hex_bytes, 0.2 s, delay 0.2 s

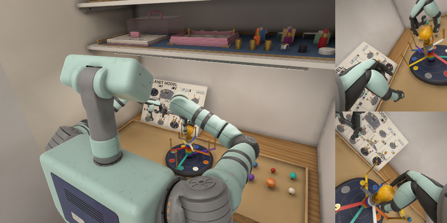R 68 540 819, 0 100 0, 54 0 84, 29, tips 12 9 105, 13 66 105, 5 37 55. L -83 542 946, 8 98 -15, -89 0 -46, 32, tips 13 -9 105, 13 -69 105, 5 -36 63. Base. Camera 737, -3 48 88, 100 6 0

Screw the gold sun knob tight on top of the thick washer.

800800800800800800B667A683C7F58647C18018008018158008008008008008009B6800800800800800800800800800800800800
